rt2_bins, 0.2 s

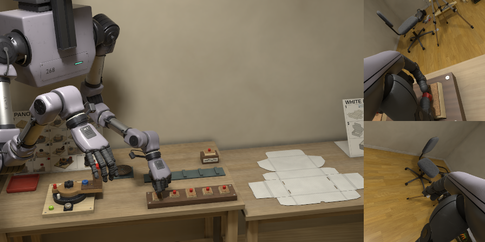R 488 -203 1243, 0 0 -100, 100 0 0, 96, tips 15 -12 123, 26 105 124, 5 106 125, -16 106 122, -40 102 103. L 299 219 885, 0 0 -100, -93 36 0, 1, tips 16 -34 109, 22 -56 110, 5 -44 66, -12 -41 59, -27 -39 54. Base. Camera 1451 -933 1879, -61 69 -38, 76 65 -2

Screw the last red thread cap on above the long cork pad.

0 128 128 128 128 128 128 0 128 128 128 128 128 128 128 128 128 128 128 128 128 128 128 128 128 126 128 128 128 255 128 128 128 128 128 128 128 128 128 128 128 128 128 128 128 128 128 128
